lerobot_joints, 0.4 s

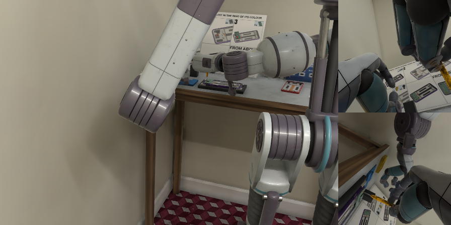R joints 63 5 -111 101 -38 -73 17, 522 295 931, 99 -7 -11, 7 100 2, 0, tips 20 46 153, 33 67 155, 8 68 155. L joints -5 24 7 94 -11 26 51, 616 389 904, 88 -31 -36, -41 -11 -91, 3, tips 24 -41 133, 27 -75 135, 9 -54 93. Torso joints 567. Base. Camera -870 237 1254, 92 13 -37, 16 -99 3
{"right_j1.pos": 62.7, "right_j2.pos": 5.1, "right_j3.pos": -110.5, "right_j4.pos": 100.9, "right_j5.pos": -38.3, "right_j6.pos": -72.8, "right_j7.pos": 16.7, "right_grip.pos": 0, "right_thumb_x.pos": 20.5, "right_thumb_y.pos": 46.3, "right_thumb_z.pos": 152.7, "right_index_x.pos": 33.4, "right_index_y.pos": 66.5, "right_index_z.pos": 154.7, "right_middle_x.pos": 8.1, "right_middle_y.pos": 67.7, "right_middle_z.pos": 154.7, "left_j1.pos": -5.4, "left_j2.pos": 24.5, "left_j3.pos": 7.2, "left_j4.pos": 94.5, "left_j5.pos": -11.0, "left_j6.pos": 25.5, "left_j7.pos": 51.1, "left_grip.pos": 2, "left_thumb_x.pos": 24.0, "left_thumb_y.pos": -41.4, "left_thumb_z.pos": 132.9, "left_index_x.pos": 26.8, "left_index_y.pos": -74.6, "left_index_z.pos": 134.9, "left_middle_x.pos": 8.6, "left_middle_y.pos": -54.3, "left_middle_z.pos": 92.6, "t1.pos": 567.1, "forward.pos": 0.0, "left.pos": 0.0, "turn_left.pos": 0.0}

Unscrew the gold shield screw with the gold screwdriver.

{"right_j1.pos": 66.9, "right_j2.pos": 10.0, "right_j3.pos": -113.3, "right_j4.pos": 103.4, "right_j5.pos": -41.8, "right_j6.pos": -59.8, "right_j7.pos": 21.6, "right_grip.pos": 0, "right_thumb_x.pos": 23.7, "right_thumb_y.pos": 64.9, "right_thumb_z.pos": 146.0, "right_index_x.pos": 32.0, "right_index_y.pos": 57.4, "right_index_z.pos": 151.4, "right_middle_x.pos": 7.7, "right_middle_y.pos": 59.7, "right_middle_z.pos": 150.9, "left_j1.pos": -5.4, "left_j2.pos": 24.5, "left_j3.pos": 7.2, "left_j4.pos": 94.4, "left_j5.pos": -11.0, "left_j6.pos": 25.5, "left_j7.pos": 51.1, "left_grip.pos": 3, "left_thumb_x.pos": 24.0, "left_thumb_y.pos": -41.5, "left_thumb_z.pos": 132.4, "left_index_x.pos": 26.7, "left_index_y.pos": -75.1, "left_index_z.pos": 135.0, "left_middle_x.pos": 8.6, "left_middle_y.pos": -54.4, "left_middle_z.pos": 92.0, "t1.pos": 567.3, "forward.pos": 0.0, "left.pos": 0.0, "turn_left.pos": 0.0}
